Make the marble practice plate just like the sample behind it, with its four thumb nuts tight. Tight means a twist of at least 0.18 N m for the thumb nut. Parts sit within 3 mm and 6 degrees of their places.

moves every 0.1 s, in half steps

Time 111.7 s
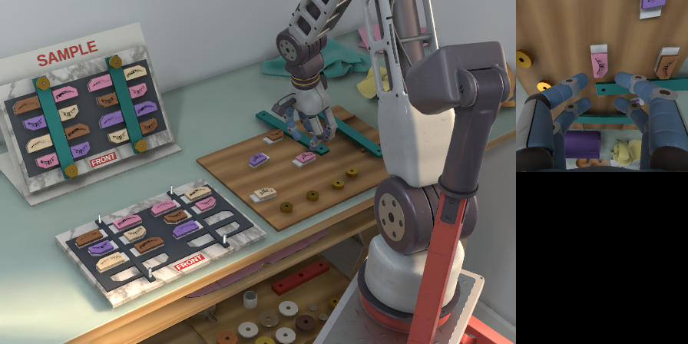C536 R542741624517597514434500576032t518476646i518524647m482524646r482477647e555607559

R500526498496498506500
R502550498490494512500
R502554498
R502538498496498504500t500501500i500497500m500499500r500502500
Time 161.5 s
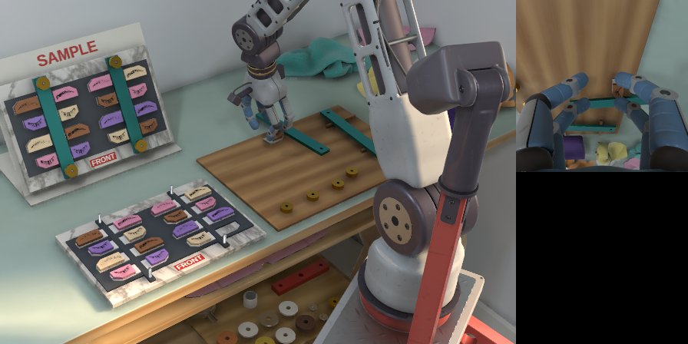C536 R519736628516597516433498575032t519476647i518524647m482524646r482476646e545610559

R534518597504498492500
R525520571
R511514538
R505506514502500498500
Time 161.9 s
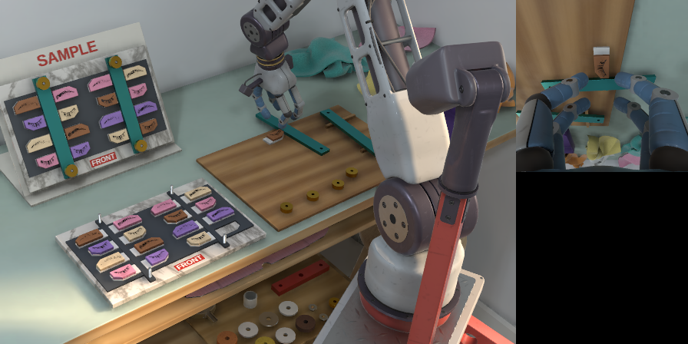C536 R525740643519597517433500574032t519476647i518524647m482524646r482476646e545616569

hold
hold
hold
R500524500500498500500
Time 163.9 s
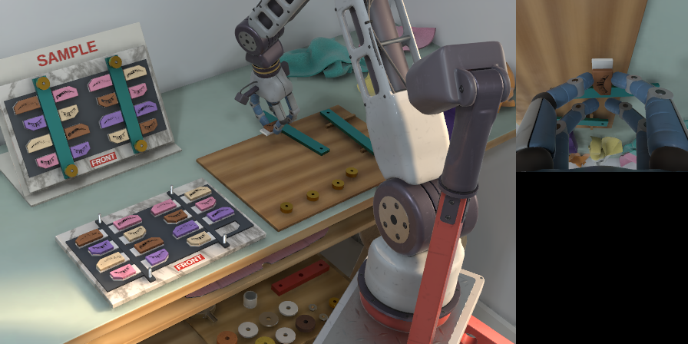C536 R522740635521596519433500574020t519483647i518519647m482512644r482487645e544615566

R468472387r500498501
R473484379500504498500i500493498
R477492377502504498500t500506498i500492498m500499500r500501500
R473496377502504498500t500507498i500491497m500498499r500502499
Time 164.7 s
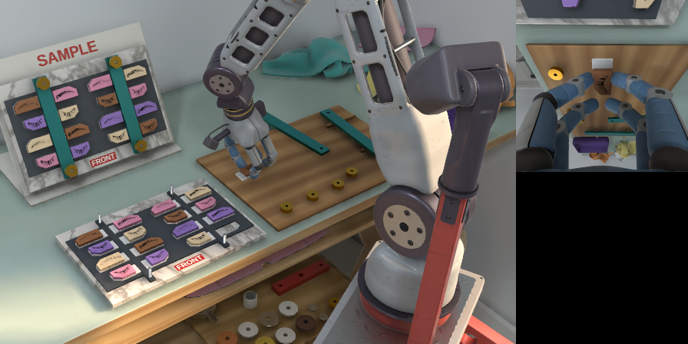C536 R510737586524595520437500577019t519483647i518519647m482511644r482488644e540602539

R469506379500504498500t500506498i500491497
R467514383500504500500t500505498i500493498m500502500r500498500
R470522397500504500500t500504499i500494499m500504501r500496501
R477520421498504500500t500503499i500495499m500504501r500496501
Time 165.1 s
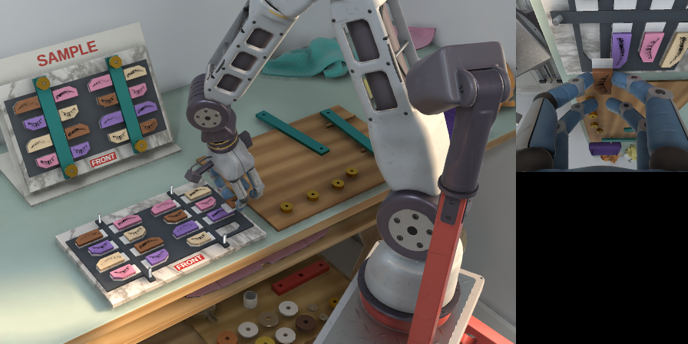C536 R504739564525594521438499579020t519483647i518519647m482513645r482486645e536601529

R486514450m500503501r500497501
R493508478
Rt500504498i500493498m500499500r500501500
hold
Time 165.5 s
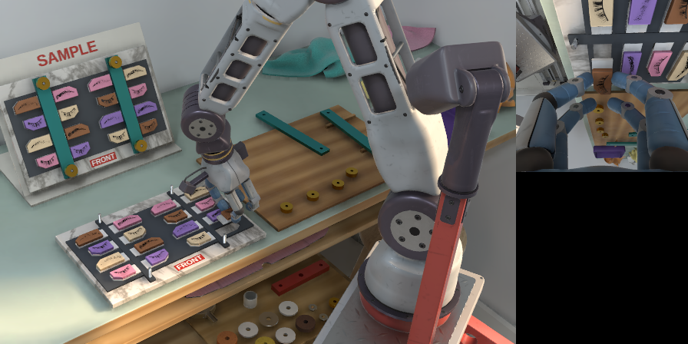C536 R503741560526595520439500579020t519483647i518519647m482515645r482484645e533602527

hold
R500516496506500502500
R502530490512498502500t500505499
R502534490
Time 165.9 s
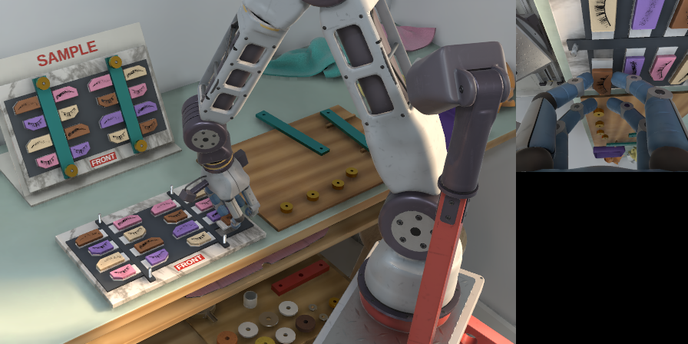C536 R503745559525594525439496579020t519483647i518519647m482513645r482486645e531603526

R502526496
R498516500
R496508498
R494502496
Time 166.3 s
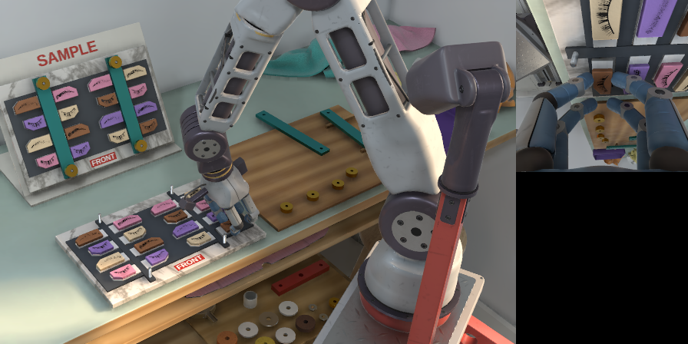C536 R502747558525594525438495579020t519483647i518519647m482513645r482486645e528605527

R494502494t500503499i500495498
Rt500501500i500498500
Rt500499500i500501500
Rm500501500r500499500
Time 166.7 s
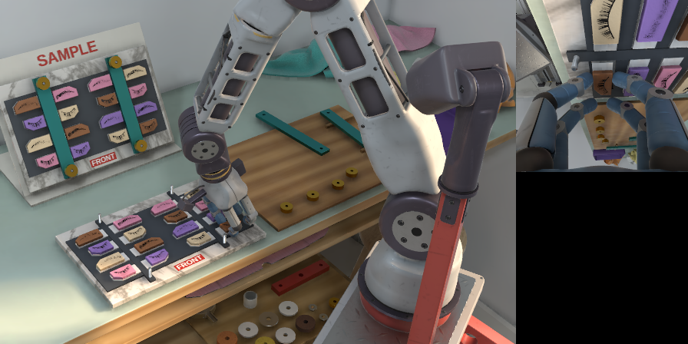C536 R502748558525594525438495579023t519482647i518521647m482514645r482485645e527605526

Rt500499500m500502500r500498500
Rt500499500i500501500
R500500500502500500500t500497500i500503500m500504500r500496500
Rt500496500i500504500m500504500
Ri500502500m500504501r500497501
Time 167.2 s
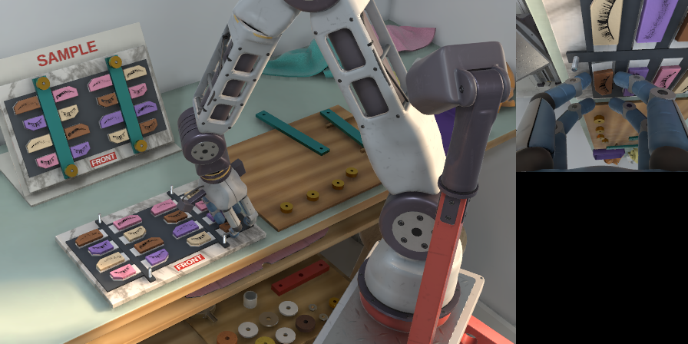C536 R502748558525593526438495579028t519479647i518523647m482517645r482482645e527605526

Rt500498499i500499499m500504501r500497501
R502500500498500504500t500500499
R506502504489496528500
R510502508482494549500
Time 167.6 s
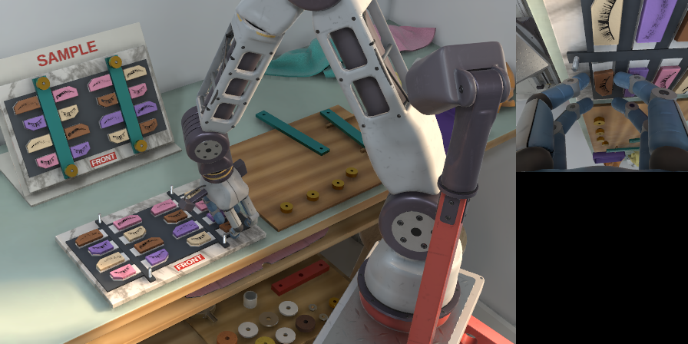C536 R502748558518596523438493578029t519478647i518523647m482521646r482479646e530604527

R508500510486496543500m500501500r500499500
R498500508
R492500510498498504500
R490498512
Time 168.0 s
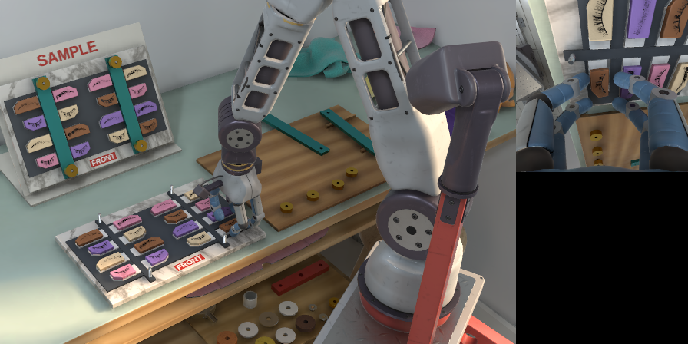C536 R502748559500598517439486578029t519478647i518523647m482521646r482479646e537601529

R496494506
R502488496
R504490494
hold
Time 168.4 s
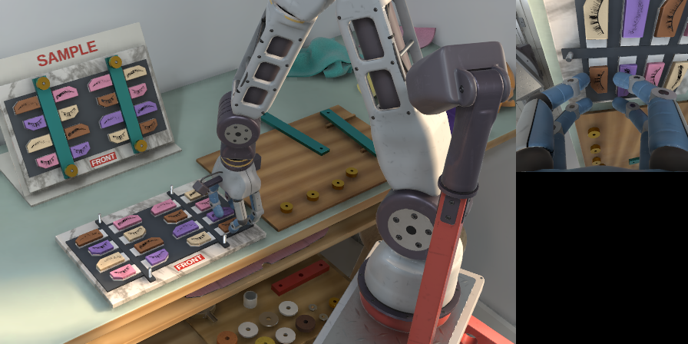C536 R501746560499599517438486578028t519478647i518522646m482522646r482479646e539600529

hold
hold
R502484504498490500500t500496500i500504500m500504500r500496500
R504468510498476500500
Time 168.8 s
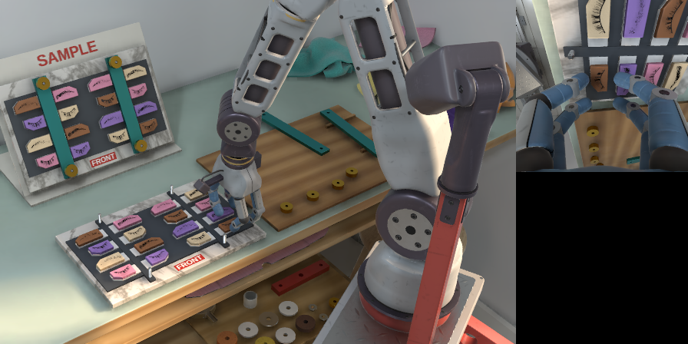C536 R502745560499599516435487575032t519476647i518524646m482523646r482477646e540600528

R511458530496462500500r500496500
R518462551496452498500
R527470575494446498500
R536480591494444496500
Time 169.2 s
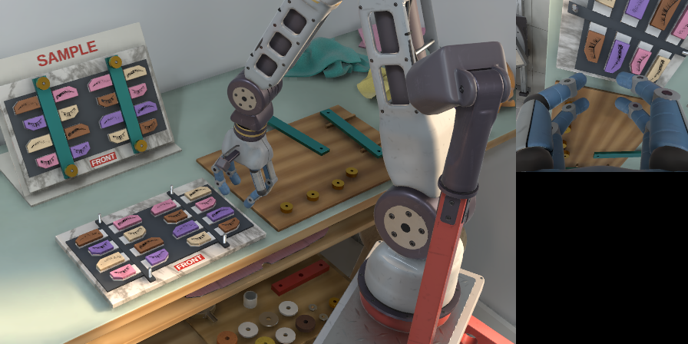C536 R506738571494599512414489550036t519474647i518526646m482525646r482474646e549597529

R544488604496444496500
R548490610496442496500
R551494616496440496500
R551496620498438494500
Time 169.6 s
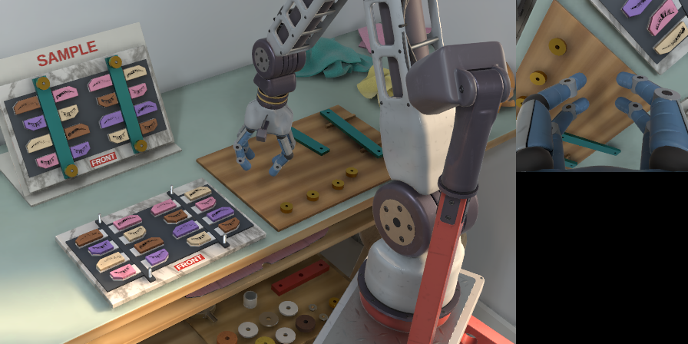C536 R516736594493600505401492513036t519474647i518526646m482525646r482474646e553599540

R551498618498438494500
R545500616498438494500
R543504616500440494500
R545508616500440494500
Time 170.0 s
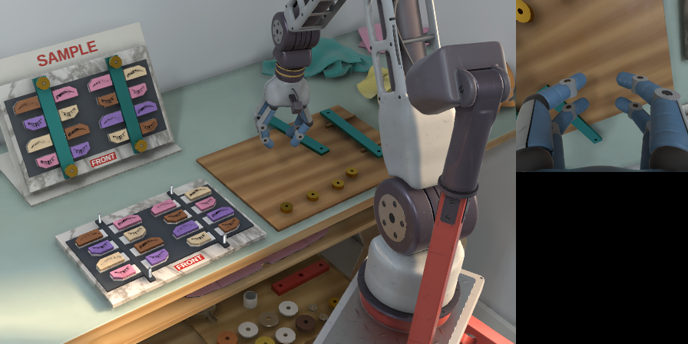C536 R525736617495600501404496471036t519474647i518526646m482525646r482474646e555604555

R549514618500440494500
R549520620502440492500
R542524604502446494500
R533522579502458496500
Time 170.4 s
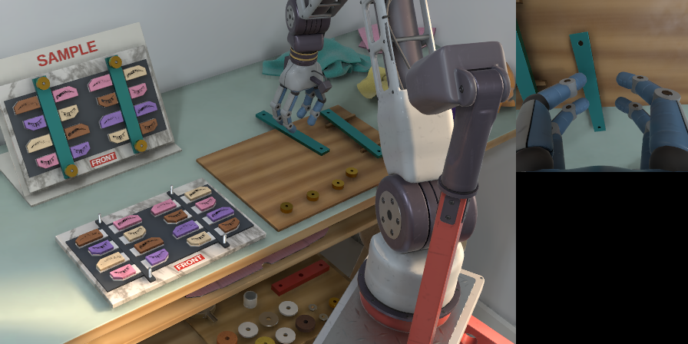C536 R534739637499600499421499439036t519474647i518526646m482525646r482474646e557614570

R520516545502474496500
R507508518
R500502504
hold
hold
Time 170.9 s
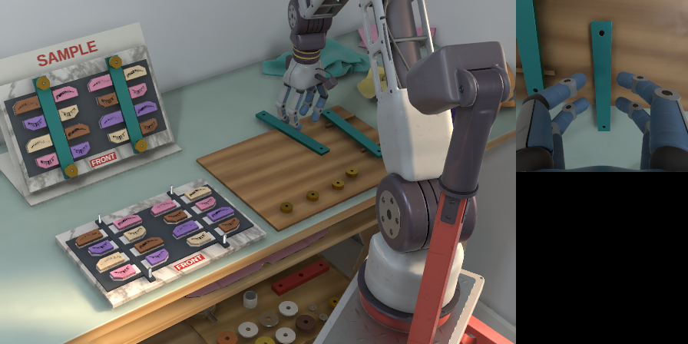C536 R537742643500600500428500431036t519474647i518526646m482525646r482474646e557617575

R500524500
R498546500
R500552500
R500536500t500502500i500499500m500499500r500501500
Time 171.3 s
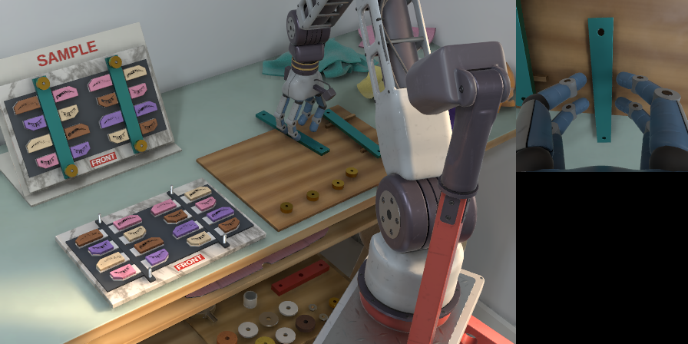C536 R536749643501600500428500431036t519474647i518526646m482525646r482474646e556620578

R502524500t500505500i500495500m500496500r500504500
R500516500
R500508500t500505500i500495500m500496500r500504500
Rt500504500i500496500m500496500r500504500
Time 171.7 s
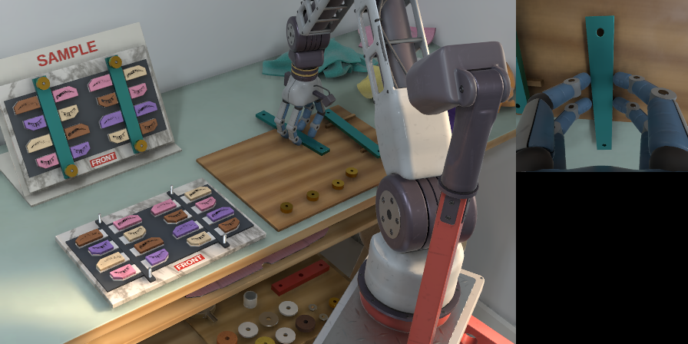C536 R536752643501600500428500431027t519479647i518522646m482522646r482478646e555622580

Ri500501500m500496500r500504500
Rt500506498i500491498m500492498r500508498
Rt500517493i500475490m500476490r500523491
R500498500t500526487i500463480m500464481r500534482
R500490502t500524488i500466481m500466482r500532483
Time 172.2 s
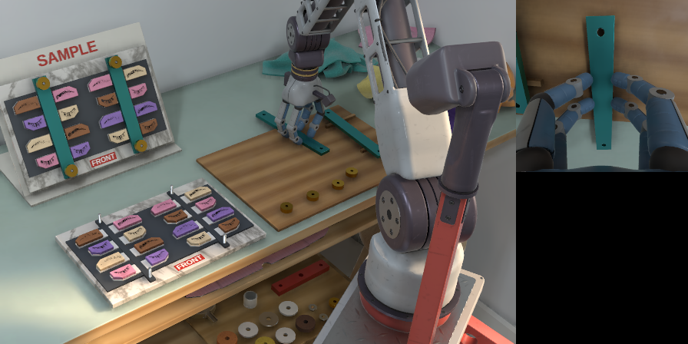C536 R536752643500600500428500431020t519482646i518519646m482519646r482482646e556622579

R498480500t500521491i500470485m500471486r500528486
R498470500t500515493i500475488m500476489r500525488
R498468498t500513495i500479491m500480491r500521490
R500482500t500510496i500483493m500484493r500518492
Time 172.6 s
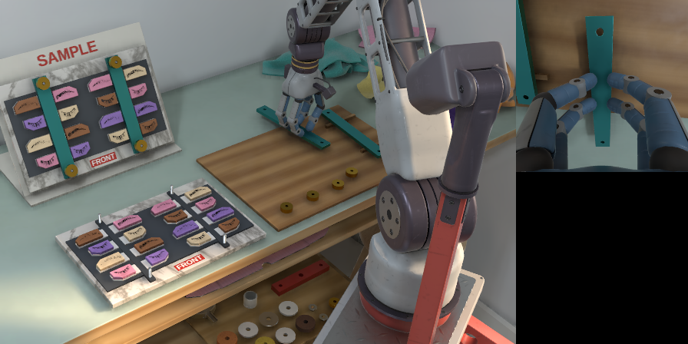C536 R536747643500600500428501431011t519487644i518514645m482514645r482484645e556619577

R500494500t500507497i500487495m500488495r500513494
Rt500504499i500492497m500493498r500509497
Rt500501499i500495498m500496498r500505498
R500498500t500499501i500499500m500499500r500502500
